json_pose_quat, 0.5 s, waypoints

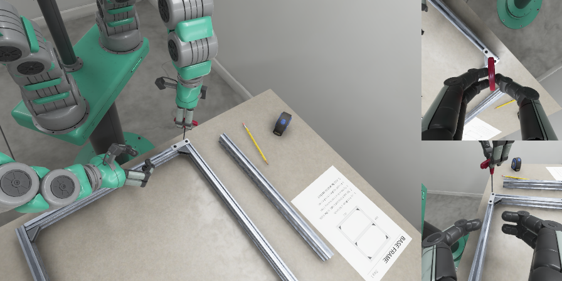R 435 -353 119, 37 78 -50, 90 -43 0, 30, tips 0 -24 129, 12 23 131, -12 23 130. L 507 -220 160, 1 -4 -100, -9 100 -4, 4, tips 0 11 146, 12 -11 145, -12 -9 146. Camera 652 -673 786, -9 55 -83, 94 31 11
{"right": {"position": [0.435, -0.353, 0.119], "rotation": [0.266, -0.732, -0.465, -0.421], "gripper": 0.030, "thumb": [0.000, -0.024, 0.129], "index": [0.012, 0.023, 0.131], "middle": [-0.012, 0.023, 0.130]}, "left": {"position": [0.507, -0.220, 0.160], "rotation": [0.005, -0.045, 0.999, -0.021], "gripper": 0.004, "thumb": [0.000, 0.011, 0.146], "index": [0.012, -0.011, 0.145], "middle": [-0.012, -0.009, 0.146]}}

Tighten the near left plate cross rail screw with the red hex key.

{"left": {"position": [0.494, -0.231, 0.159], "rotation": [0.013, -0.537, 0.843, -0.017], "gripper": 0.000, "thumb": [0.000, -0.017, 0.129], "index": [0.012, 0.018, 0.128], "middle": [-0.012, 0.012, 0.136]}}
